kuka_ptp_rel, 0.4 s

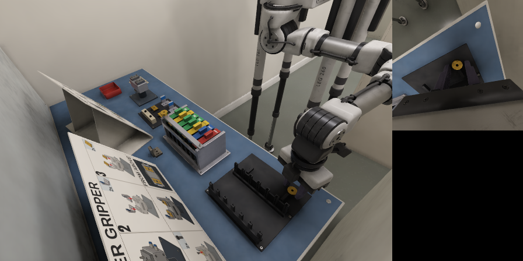R joints -95 89 89 103 -89 -91 7, 608 342 35, 0 0 -100, 28 96 0, 33. Torso joints 630. Base. Camera 940 423 535, -39 -62 -68, -77 62 -12

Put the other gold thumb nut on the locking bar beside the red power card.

PTP_REL {A1 -0.07, A2 -0.74, A3 0.69, A4 0.05, A5 0.88, A6 0.49, A7 0.01}
